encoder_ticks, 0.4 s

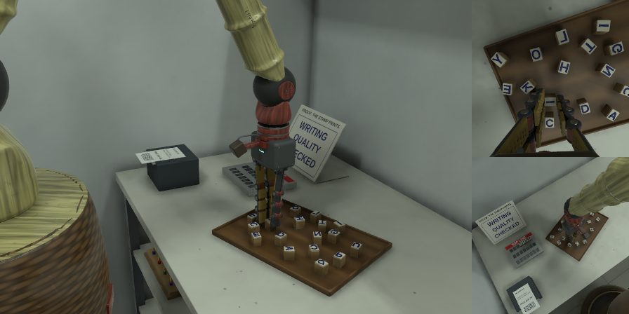R joints -23 22 39 93 0 27 0, 514 205 39, 0 0 -100, 39 -92 0, 19. Torso joints 255. Base. Camera 330 -682 531, 11 92 -37, 99 -13 0
1787,2293,2488,3103,2045,2355,2051,19,255,0,0,2048

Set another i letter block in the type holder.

1784,2265,2476,3116,2049,2382,2042,9,255,0,0,2048
